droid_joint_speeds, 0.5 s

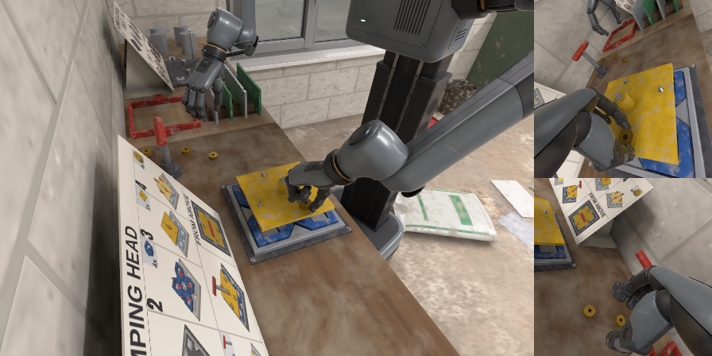R joints 36 87 -62 126 40 -41 56, 528 -255 915, 0 0 -100, 96 26 0, 45, tips 17 16 124, 26 78 125, 6 78 125, -15 78 121. L joints 90 60 -130 94 -3 20 80, 542 132 863, 1 1 -100, -29 96 0, 9, tips 16 -29 123, 25 -64 124, 6 -44 64, -13 -42 57. Torso joints 686. Camera 907 402 1324, -51 -55 -66, -75 66 2

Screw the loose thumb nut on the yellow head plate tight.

[0.00, 0.01, 0.00, 0.01, 0.01, 0.00, 0.00, 0.52, 0.000, 0.000, 0.000, 0.000, 0.000, 0.000, 0.000, 0.000, 0.000, 0.000, 0.000, 0.000, -0.12, -0.60, 0.13, -1.05, -0.46, 1.58, -1.06, 1.00, 0.000, 0.000, 0.000, 0.000, 0.000, 0.000, 0.000, -0.002, -0.001, 0.000, -0.002, -0.003, -0.003]
